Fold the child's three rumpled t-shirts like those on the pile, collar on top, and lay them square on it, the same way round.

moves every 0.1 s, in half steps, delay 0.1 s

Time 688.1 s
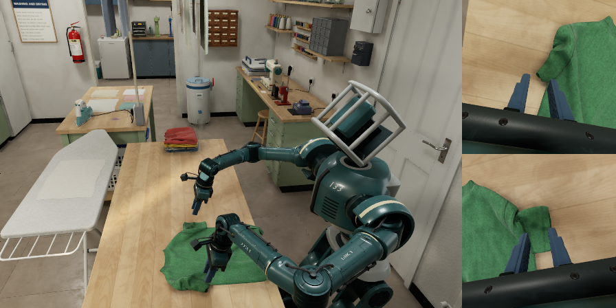C527 R467708519470595496483499598029e530667580 L485707433470595495481500598028e551656380

R501500496 L503500496 B500499500
R503500492 L503500492 B501497500
R506502489 L506500489 B502494500
R506502485 L506502485 B502491500
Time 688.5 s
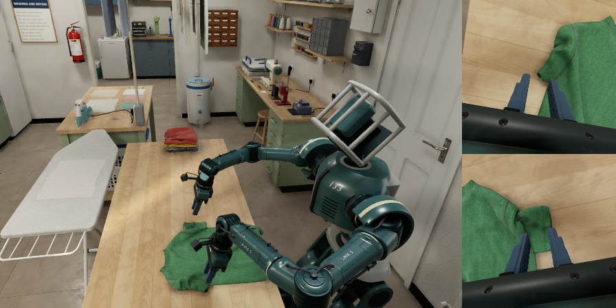C527 R468708519470595496483499598029e530667580 L486707433470595495481500598028e552656380

R509502481 L509502481 B503489500
R512500478 L510500477 B503488500
R510500473 L510500475 B504487500
R511500471 L513500472 B504485500
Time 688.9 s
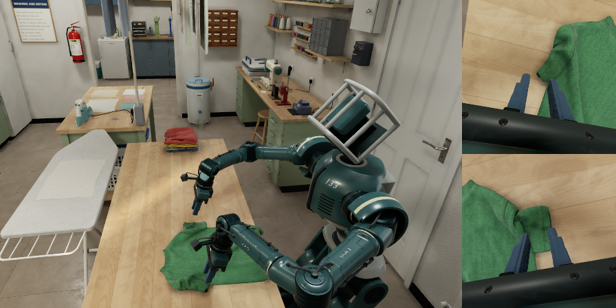C527 R468708519470595496483499598029e527667582 L485708433470595495481500598028e552656381

R512500474 L512500474 B504485500
R512500474 L510500473 B504485500
R512500476 L512500476 B504487500
R510500477 L510500475 B503488500
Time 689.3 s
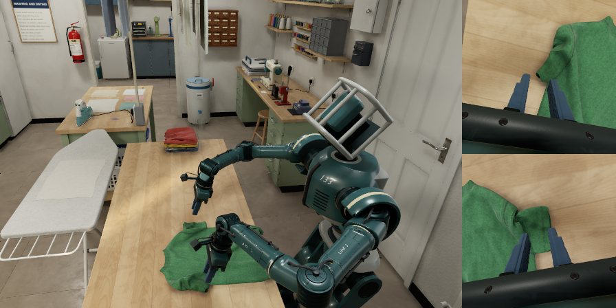C527 R467708519470595496483499598029e523668585 L485707433470595495481500598028e554656382

R509500479 L509500479 B503489500
R509500483 L508500485 B502491500
R504500488 L506500489 B502493500
R503500492 L503500492 B501496500
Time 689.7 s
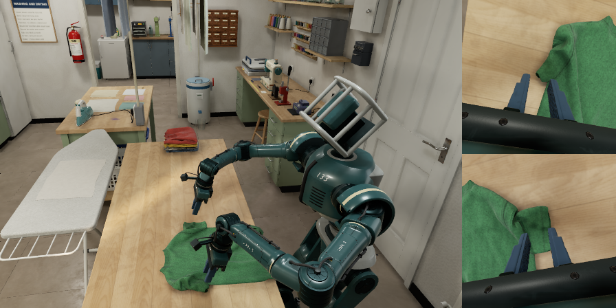C527 R467708520470595496483499598029e520668587 L485707434470595495481500598028e555656384

L501500496
R500500498
hold
hold
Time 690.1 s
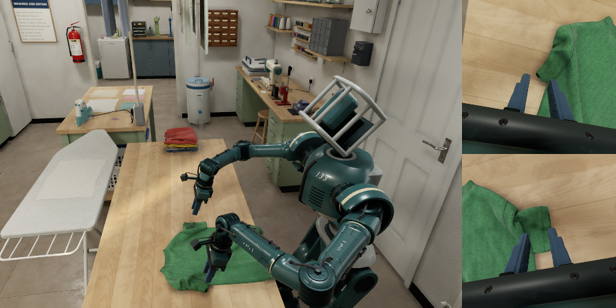C527 R467708519470595496483499598029e519669587 L485707433470595495481500598028e555656384

hold
R507500495 L500500500500500500496
R514498488
R526500478498500498500 L498500500
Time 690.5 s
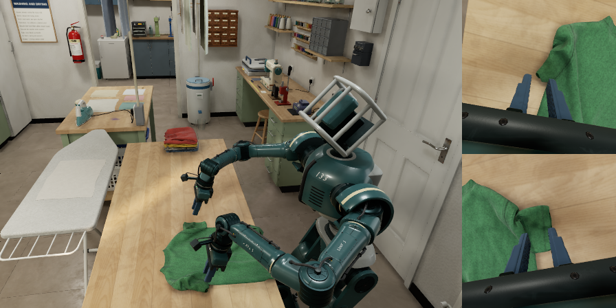C527 R468708519470595495483499598029e519669587 L485707434470595495481500598024e555656384

R537500469497500495500 L496500501
R551502457495500495500 L493500503
R561502445495500495500 L493502503
R566502440495498495500 L491502503
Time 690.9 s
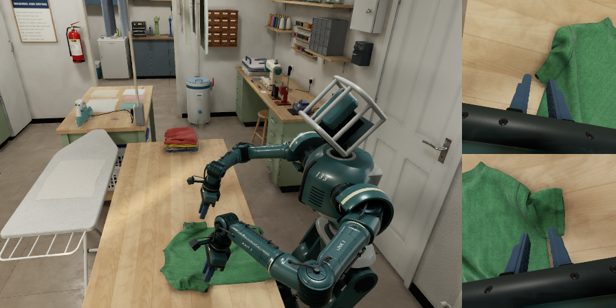C527 R477708511473596493483502598029e518670585 L484707434470595495481500598024e555656384

R568504438495498495500 L491504503
R566506440495500495500 L491502505
R567506438495500493500 L491502505
R567504436495500493500e489510454 L489504504
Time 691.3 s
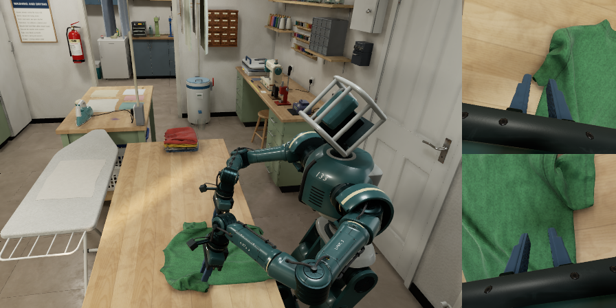C527 R492709498476596489482507598029e517674578 L482708435470595495481500598024e553657386

R565502435495498495500 L489506504
R565500437495498495500 L491506505
R562500443495500493500 L493504503500500502500
R564500439497500493500 L494504501
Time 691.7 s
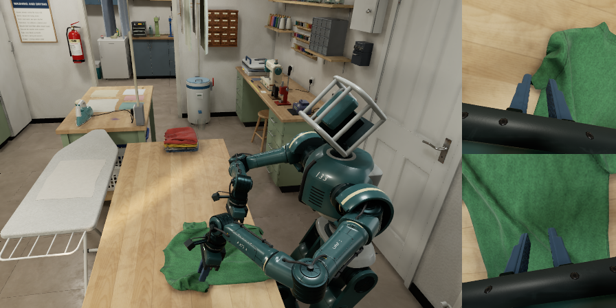C527 R506709485480597486482511598029e515676567 L480709435470595495481500598024e552657387

R567504436499498494500 L491506503
R567510436501498494500e494494432 L490508502
R566516440503500494500e494482434 L489510504
R564518441503500494500 L491510505
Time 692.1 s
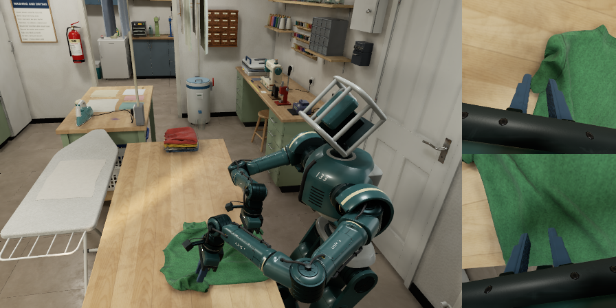C527 R520711472485598485482512598029e514677553 L478711436470595495481500598024e551658388

R564520441503500494500 L493512505
R562520443505498495500 L493514505
R559520445505498495500 L493512507
R552518453503500494500 L495510505
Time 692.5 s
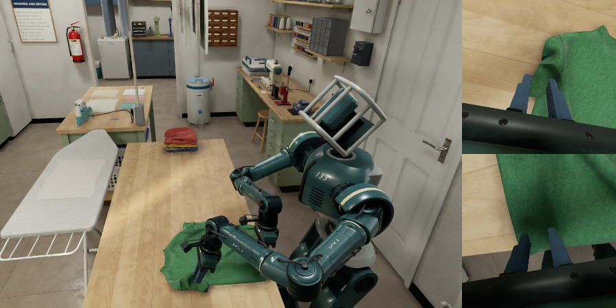C527 R534715460488599489482509598029e516678538 L477713437470595495481500598024e550659390

R542512464501500494500 L495510503
R528508476 L498508502
R517506484 L498504502
R507502493
